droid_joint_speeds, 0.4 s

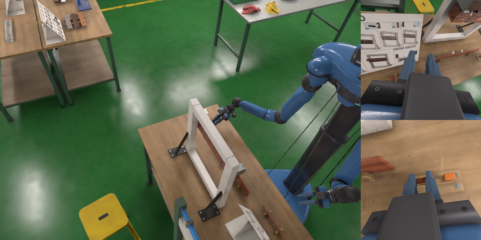R joints 58 5 89 39 -66 -58, 449 -569 939, 74 -10 -67, -13 -99 0, 21. L joints 23 18 129 49 -104 -18, 551 235 1245, 66 -52 -55, -52 -84 17, 25. Torso joints 793. Base. Camera 1383 372 2521, -35 -53 -77, -85 52 3

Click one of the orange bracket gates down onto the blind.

[0.00, 0.00, 0.25, -0.06, -0.20, 0.17, 0.99, 0.00, 0.00, 0.00, 0.00, 0.00, 0.00, 0.73, 0.000, 0.000, 0.000, 0.000]
